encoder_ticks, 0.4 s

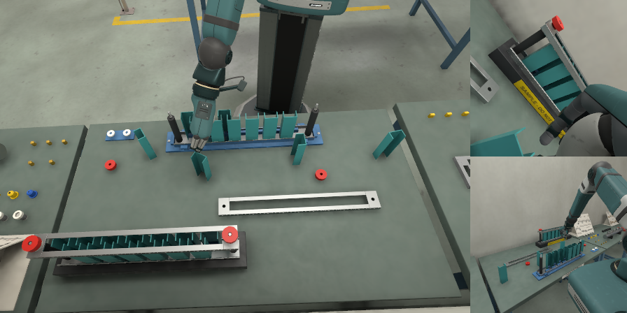R joints 8 46 95 -4 -25, 709 -90 162, 12 -27 -96, 98 21 6, 7, tips 15 31 124, 15 63 126, 6 44 74. Torso joints 736. Base. Camera 1047 154 773, -47 -19 -86, -32 95 -4
2137,2567,3133,1999,1764,7,15,31,124,15,63,126,6,44,74,736,0,0,2048

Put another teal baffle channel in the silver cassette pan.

2137,2590,3116,1986,1768,8,15,31,124,15,64,126,6,44,74,736,0,0,2048
